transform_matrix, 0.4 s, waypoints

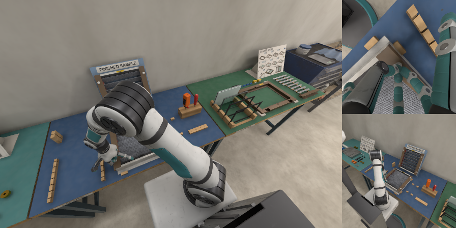R 412 361 77, 0 0 -100, 100 -9 0, 0, tips 0 -5 143, 105 -34 136, 6 5 145, -6 6 145, -106 -35 135. Base. Camera 12 158 845, 59 -26 -76, -40 -92 0
matrix: 0.088 0.996 -0.005 0.412 0.996 -0.088 -0.004 0.361 -0.004 -0.004 -1.000 0.077; gripper: 0.000; thumb: 0.000 -0.005 0.143; index: 0.105 -0.034 0.136; middle: 0.006 0.005 0.145; ring: -0.006 0.006 0.145; little: -0.106 -0.035 0.135
base: 0.000 0.000 0.000

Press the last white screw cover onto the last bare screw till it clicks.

matrix: 0.089 0.996 -0.005 0.412 0.996 -0.089 -0.004 0.361 -0.004 -0.004 -1.000 0.072; gripper: 0.003; thumb: 0.000 -0.010 0.146; index: 0.111 -0.036 0.131; middle: 0.006 0.008 0.147; ring: -0.006 0.008 0.147; little: -0.111 -0.036 0.132
